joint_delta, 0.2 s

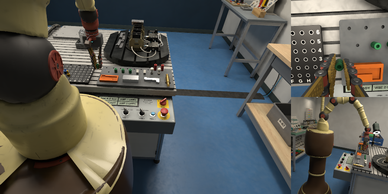R joints 8 30 36 82 -1 32 6, 620 -80 981, 0 -1 -100, -23 -97 1, 16. Torso joints 410. Base. Camera -250 -154 1505, 72 -18 -67, -21 -98 4

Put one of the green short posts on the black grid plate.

R456479512526505485540484 B500500500
